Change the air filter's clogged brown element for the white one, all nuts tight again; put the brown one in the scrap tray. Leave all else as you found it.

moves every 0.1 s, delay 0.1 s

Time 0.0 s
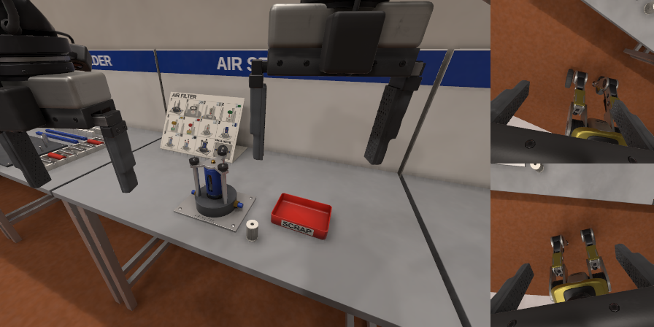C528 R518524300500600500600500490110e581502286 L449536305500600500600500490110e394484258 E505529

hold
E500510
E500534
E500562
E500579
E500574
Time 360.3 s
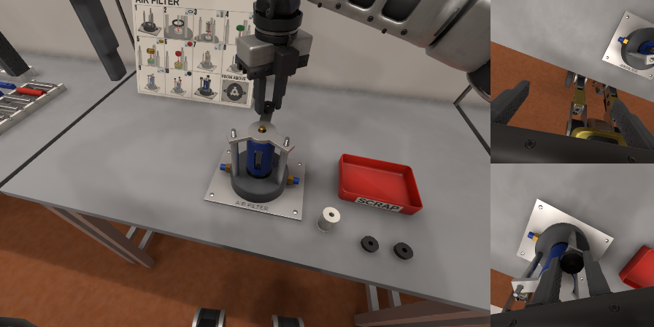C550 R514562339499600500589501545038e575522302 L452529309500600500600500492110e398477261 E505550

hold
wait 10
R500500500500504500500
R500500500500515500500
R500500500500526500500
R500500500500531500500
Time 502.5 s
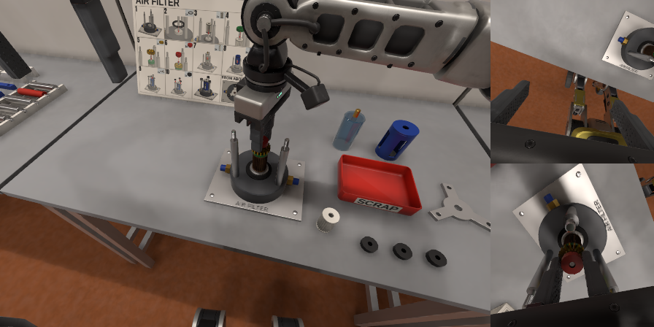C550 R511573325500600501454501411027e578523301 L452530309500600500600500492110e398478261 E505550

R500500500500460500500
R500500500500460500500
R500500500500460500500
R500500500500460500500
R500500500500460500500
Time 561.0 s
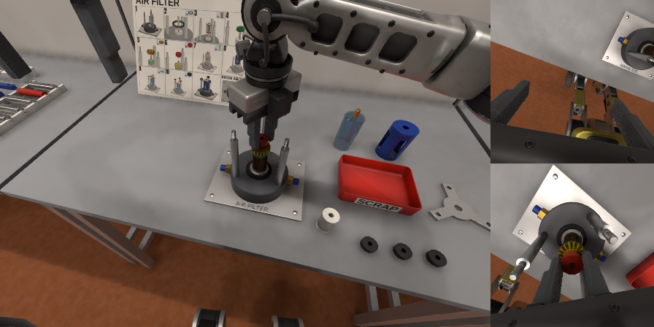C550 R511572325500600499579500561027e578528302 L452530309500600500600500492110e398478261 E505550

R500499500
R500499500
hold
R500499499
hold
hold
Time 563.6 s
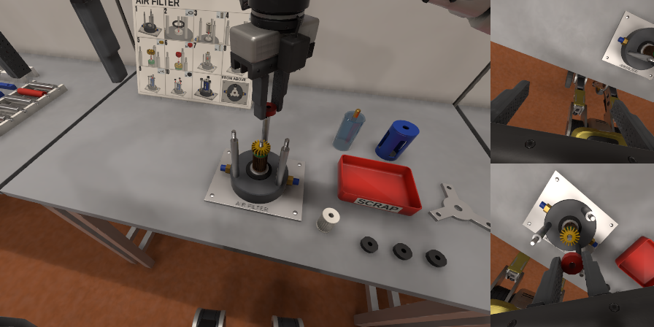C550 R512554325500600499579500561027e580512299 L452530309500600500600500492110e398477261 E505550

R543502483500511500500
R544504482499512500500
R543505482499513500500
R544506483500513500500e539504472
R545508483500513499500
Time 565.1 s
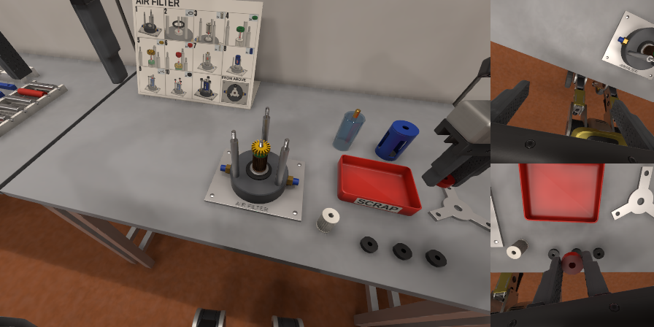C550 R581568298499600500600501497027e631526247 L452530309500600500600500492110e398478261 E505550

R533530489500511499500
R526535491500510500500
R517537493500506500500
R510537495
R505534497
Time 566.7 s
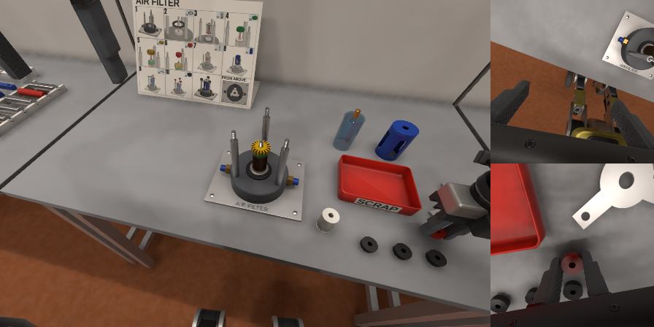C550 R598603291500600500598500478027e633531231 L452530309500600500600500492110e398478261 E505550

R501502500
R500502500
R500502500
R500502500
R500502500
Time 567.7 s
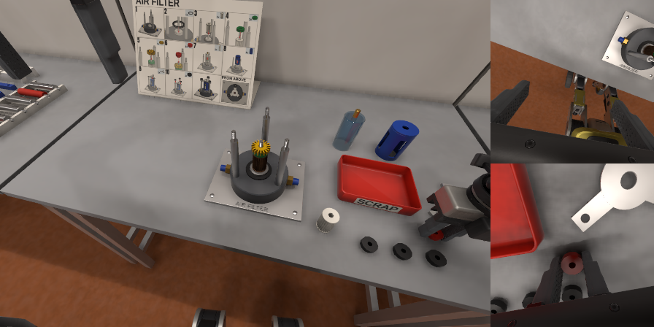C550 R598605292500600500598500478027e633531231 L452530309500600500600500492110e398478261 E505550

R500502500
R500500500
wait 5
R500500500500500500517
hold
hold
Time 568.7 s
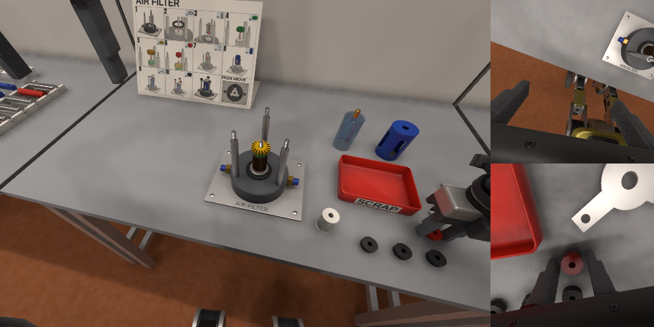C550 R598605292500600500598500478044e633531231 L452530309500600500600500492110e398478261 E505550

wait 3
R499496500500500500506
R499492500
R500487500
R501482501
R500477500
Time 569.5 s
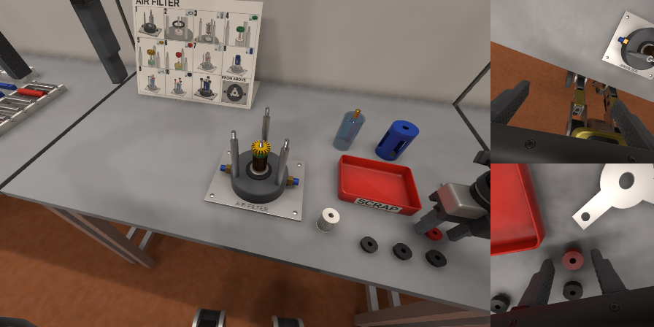C550 R598602292500600500598500478050e633530231 L452530309500600500600500492110e398478261 E505550

R499472499
R500466500
R501462500
R497459501
R492456501
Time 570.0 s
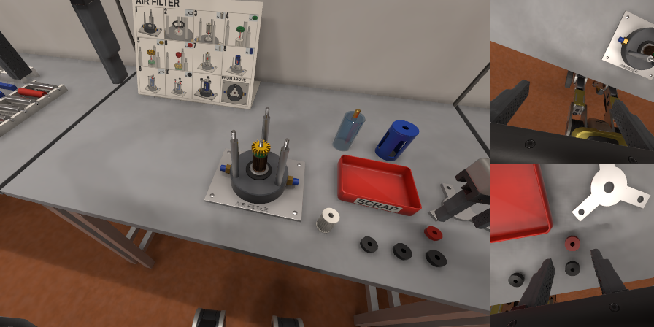C550 R598585292500600500598500478050e633529228 L452530309500600500600500492110e398478261 E505550

R487454504
R483454506
R477458510
R471464513
R464472515e490487545
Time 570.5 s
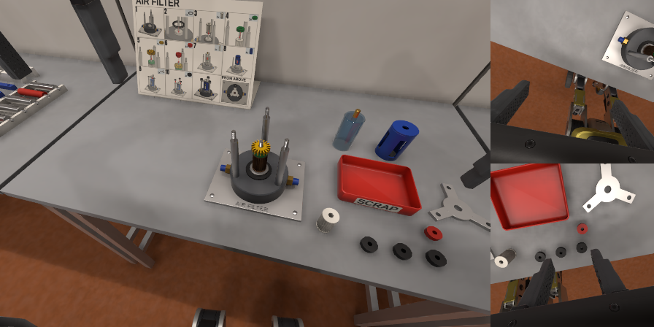C550 R590561294500600500598500478050e632527239 L452530309500600500600500492110e398478261 E505550

R460479517
R457487518
R455495519
R454500520e476487542
R455503520e474483537
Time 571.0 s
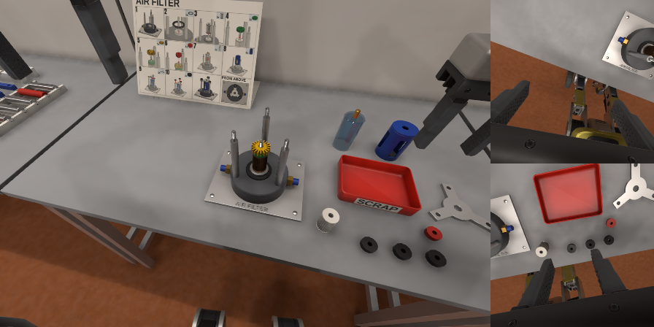C550 R569551303500600500598500478050e624521264 L452530309500600500600500492110e398478261 E505550

R456501518
R456500516
R455499516
R455499517
R455499517
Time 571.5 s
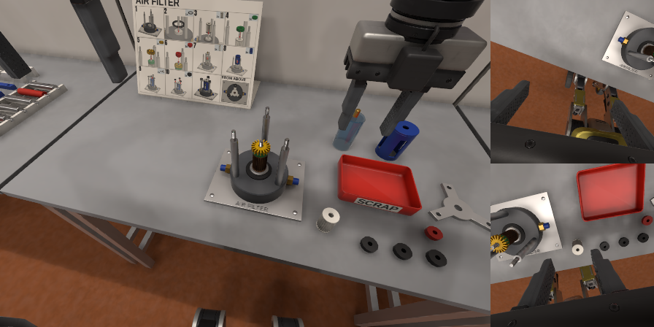C550 R545551312500600500598500478050e608514283 L452530309500600500600500492110e398478261 E505550

R456499517e462491524
R456498517
R457499517
R460505515
R466513512
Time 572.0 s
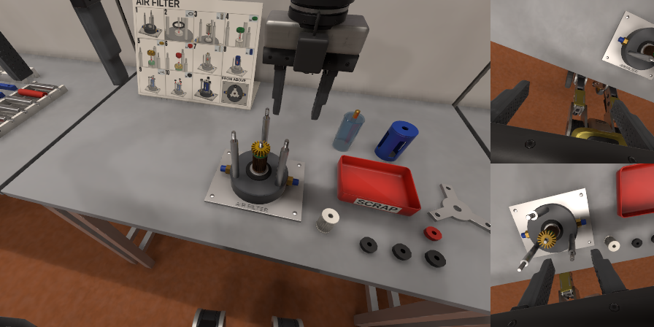C551 R518552319500600500598500478050e584511294 L449531307500600500600500491110e395478259 E505550

R480524508
R492531504
R499530501
R501525500
R500519500
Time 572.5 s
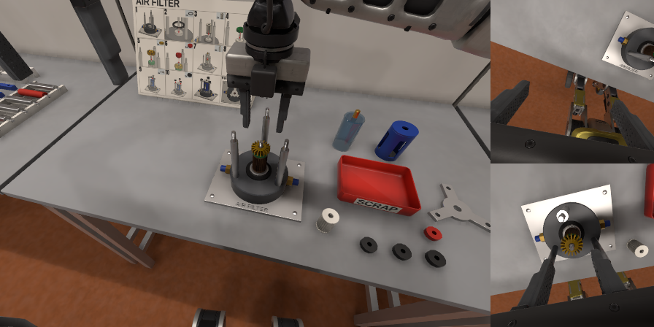C551 R508564323500600500598500478050e576517298 L449531307500600500600500491110e395478259 E505550

R500513501
R500507501
hold
R500500500
hold
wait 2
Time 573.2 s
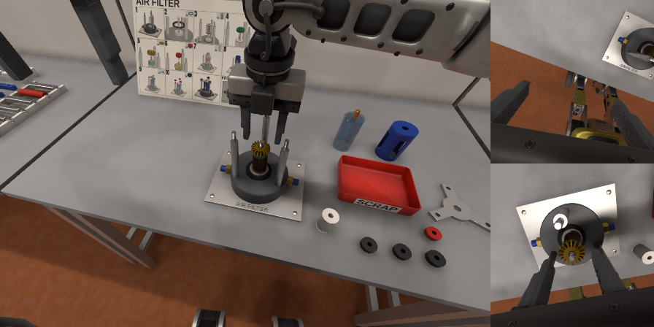C551 R509570323500600500598500478050e576520299 L449531307500600500600500491110e395478259 E505550

R499501500
R499503500
R500504500
R500504500
R500505500500501500500
R500506499
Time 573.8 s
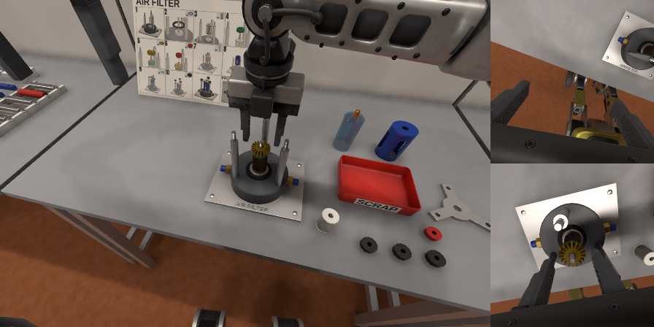C551 R508572323500600500598500478050e576521299 L449531307500600500600500491110e395478259 E505550

R500507499
R500507499
R499507500
R499506500
R500504500
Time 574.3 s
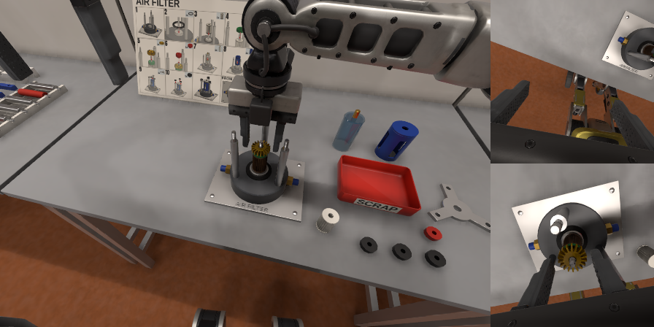C551 R508575323500600500597500477050e576523299 L449531307500600500600500491110e395478259 E505550

R500503499
hold
R500502500
hold
R500500500
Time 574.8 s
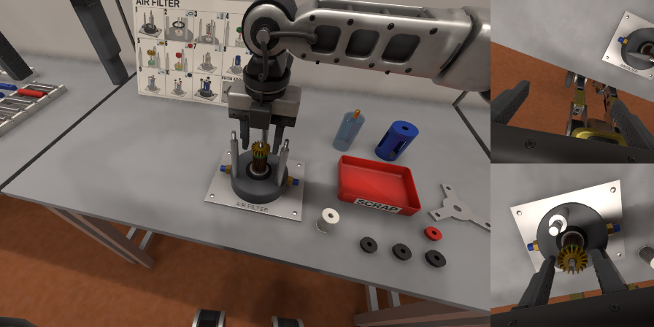C551 R508577323500600500597500477050e576523299 L449531307500600500600500491110e395478259 E505550

hold
hold
hold
R500501501501500500493
R501502501
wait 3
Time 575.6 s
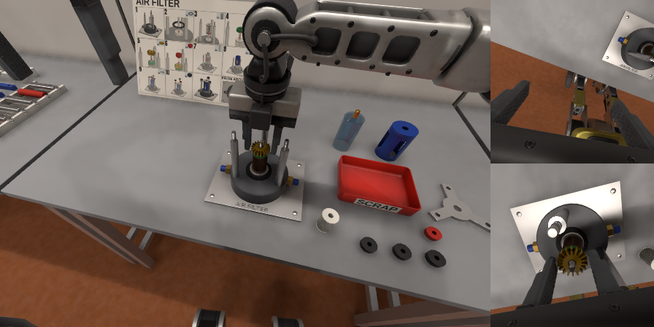C551 R508577323500600501597500477043e576524299 L449531307500600500600500491110e395478259 E505550

hold
hold
R500500500500500500493
hold
R500500500500500500493
hold
R500500500500500500493
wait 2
R500499500
R500498501
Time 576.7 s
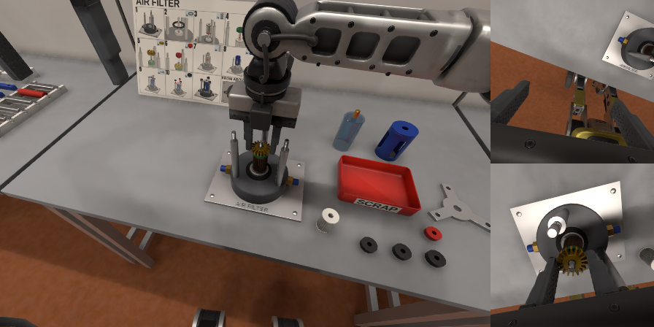C551 R508577323500600501597500477038e576524299 L449531307500600500600500491110e395478259 E505550

R500496501
R499496500
R499496500
R500495499
R500494499
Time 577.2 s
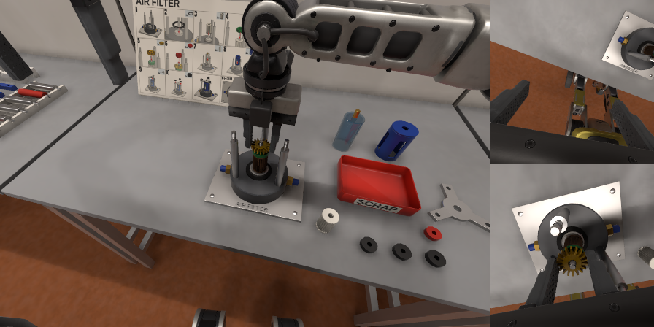C551 R508575323500600501597500477038e576523299 L449531307500600500600500491110e395478259 E505550

R500494500
R500494501
R500494501
R500494500
R501494500
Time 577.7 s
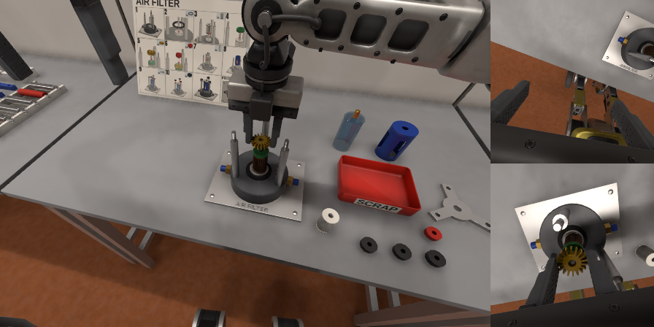C551 R508572323500600501597500477038e576521299 L449531307500600500600500491110e395478259 E505550

R501495500
hold
hold
hold
R500497500
R500493499
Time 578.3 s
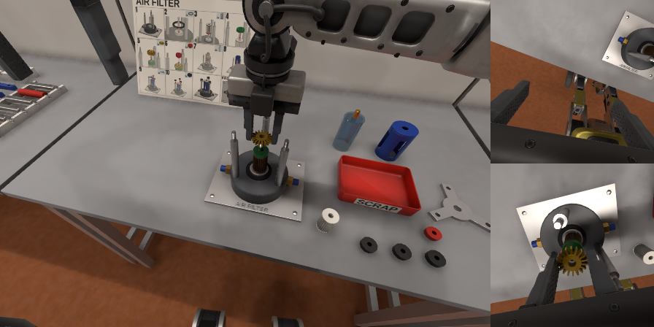C551 R508570323500600501597500477038e576520299 L449531307500600500600500491110e395478259 E505550

R500491499
R500490499
R500490499
R500490499
R500491500
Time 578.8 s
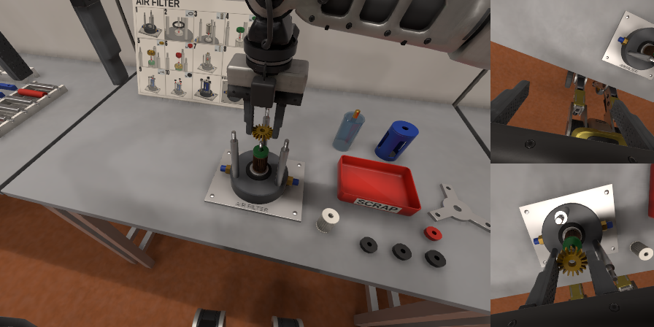C551 R508566323500600501597500477038e576518298 L449531307500600500600500491110e395478259 E505550

R500490501
R499488501
R499484501
R502480498
R507477495
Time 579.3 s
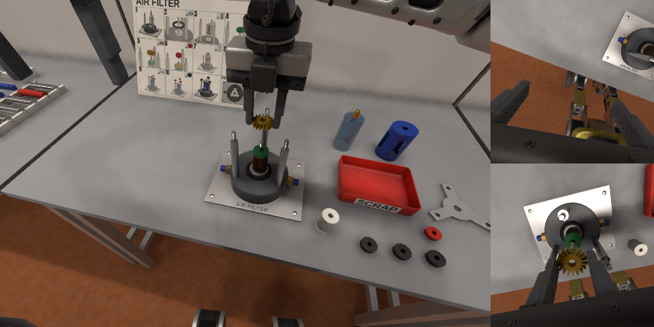C551 R508560323500600501597500477038e575515298 L449531307500600500600500491110e395478259 E505550

R519483490
R530490486e529494488
R539497482
R542501480
R543504480
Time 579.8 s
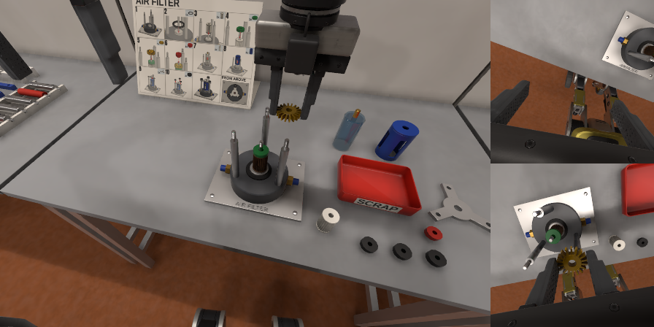C550 R520551320500600501597501478038e589511295 L452530309500600500600500492110e398478261 E505550

R544507481
R545509482
R545511483
R543514484e534510466
R541517484
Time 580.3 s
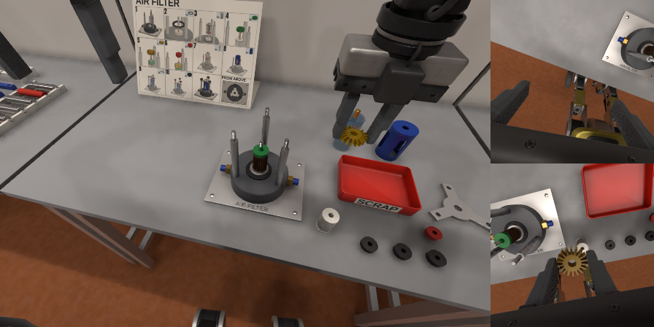C550 R546555309499600501597501478038e611517281 L452530309500600500600500492110e398478261 E505550

R540521483
R539525482499500499500
R538528484
R536529485
R532532485
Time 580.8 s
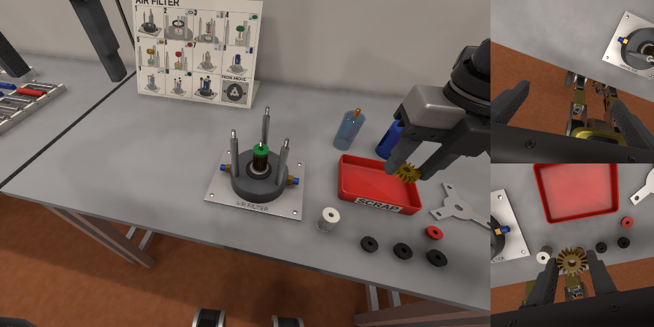C550 R568567300500600501597500478038e626524260 L452530309500600500600500492110e398478261 E505550

R527535486
R520537490
R514538495
R508536498
R505532500
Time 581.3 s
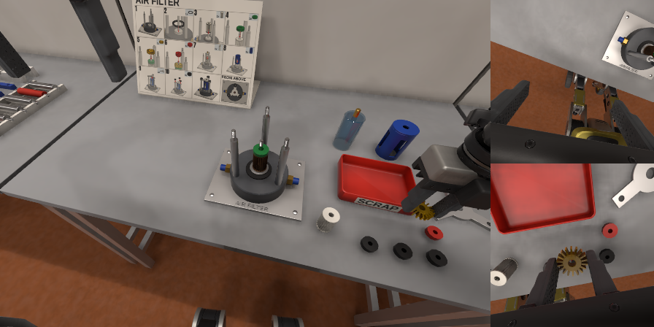C550 R581586295500600500597500478038e632530243 L452530309500600500600500492110e398478261 E505550

R502529500e500502501
R501526500
R501520501
R500514500
R500507500
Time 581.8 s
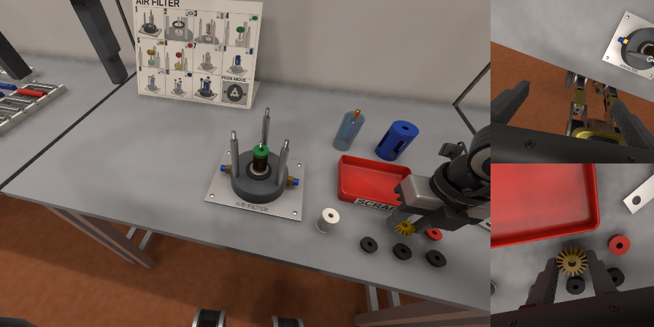C550 R582601294500600500597500478038e632533244 L452530309500600500600500492110e398478261 E505550

hold
R500500500
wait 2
R500501501
hold
R500502501
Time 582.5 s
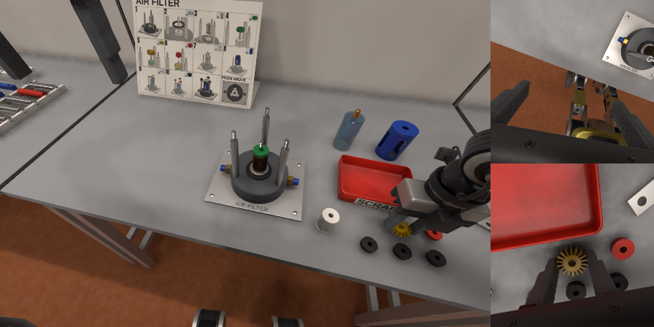C550 R582603295500600500597500477038e631533244 L452530309500600500600500492110e398478261 E505550

hold
R500502500
hold
R500502500
R500502501
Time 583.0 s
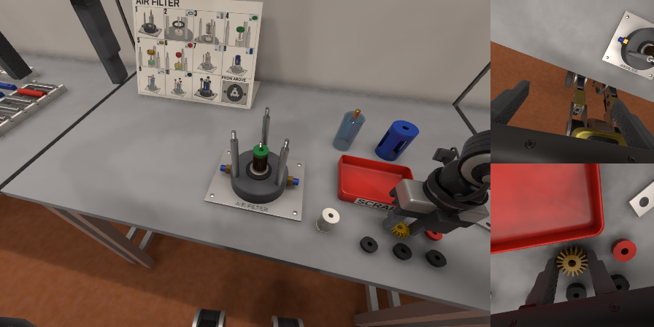C550 R582604295500600500597500478038e631533244 L452530309500600500600500492110e398478261 E505550

R500503501
R500503500
R500500500
hold
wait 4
R500500499500500500514
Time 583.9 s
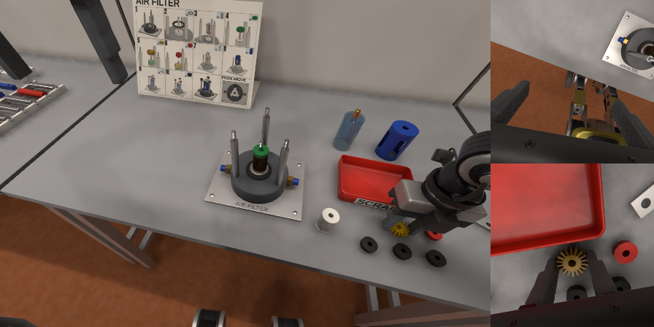C550 R582605295500600500597500478038e631534245 L452530309500600500600500492110e398478261 E505550

R500500499500500500512
hold
hold
hold
hold
R500496500500500500496
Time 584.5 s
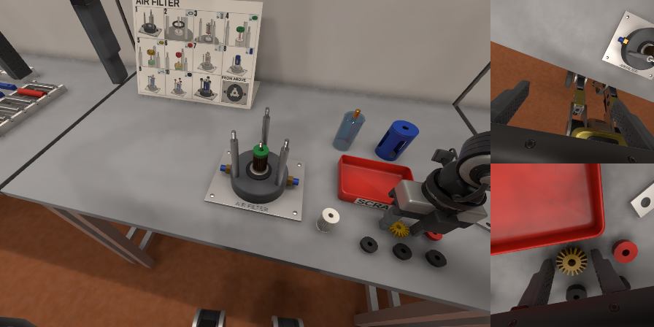C550 R582605295500600500597500478050e631534244 L452530309500600500600500492110e398478261 E505550

R500491500
R501486500
R501482500
R501477500
R500472499
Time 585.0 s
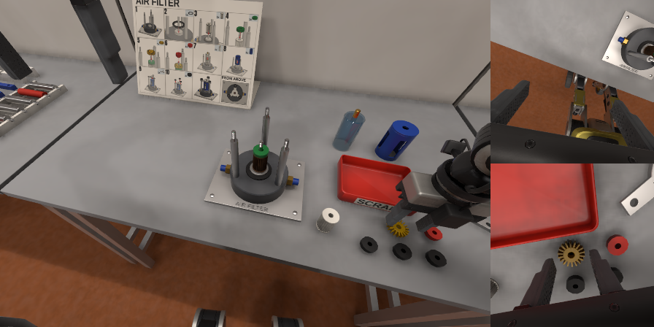C550 R583598295500600500597500478046e632532243 L452530309500600500600500492110e398478261 E505550

R499466500
R499462501
R498458502
R496455504
R490455506
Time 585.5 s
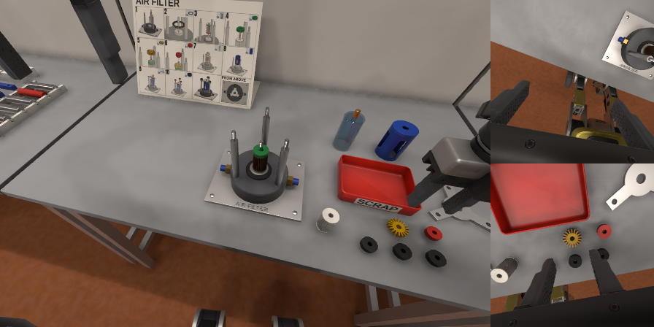C550 R582578295500600501597500478046e632529243 L452530309500600500600500492110e398478261 E505550

R483457508
R475461511e490483533
R470466513
R464474515
R459481516
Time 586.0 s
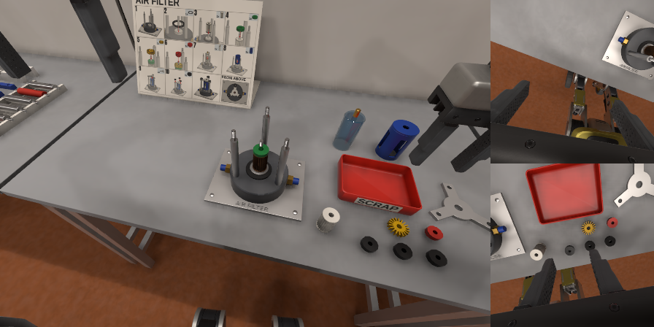C550 R570556301501600501597500478046e627521257 L452530309500600500600500492110e398478261 E505550

R456488517
R455492518
R454496519
R454500520
R456502520
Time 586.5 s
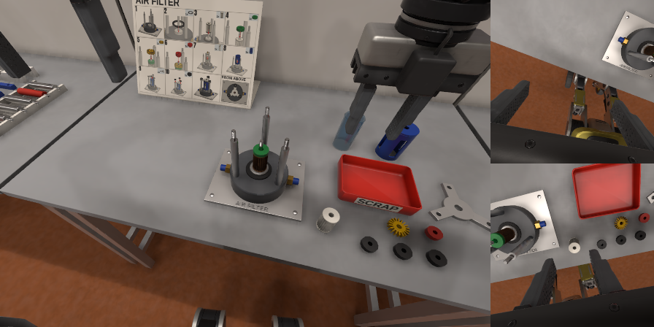C550 R546551310501600500597499477046e612515280 L452530309500600500600500492110e398477261 E505550

R457501519e464493526
R457501518
R457500518
R457502519
R460505518
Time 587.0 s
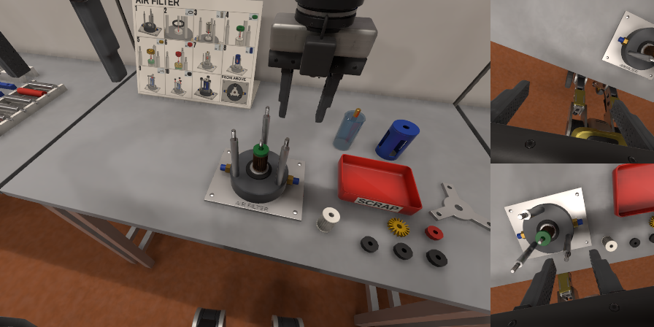C550 R523552320501600500597499477046e591512295 L452530309500600500600500492110e398477261 E505550

R470515513
R482526509
R492532504
R498530500
R500525499
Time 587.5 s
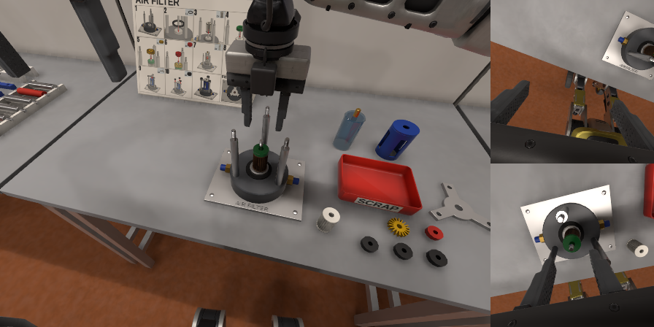C550 R511563325501600500597499477046e578516301 L452530309500600500600500492110e398477261 E505550

R500520500
R500514501
R500509501
R500504500
hold
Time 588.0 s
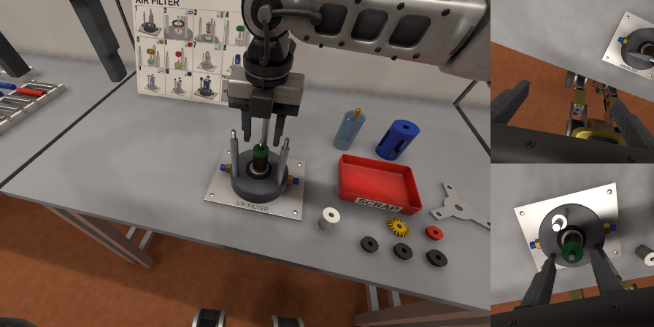C550 R511571325500600500597500478046e578521301 L452530309500600500600500492110e398477261 E505550

R500500500
hold
R500500500500500500496
R500501500
hold
R501502500
R501503500
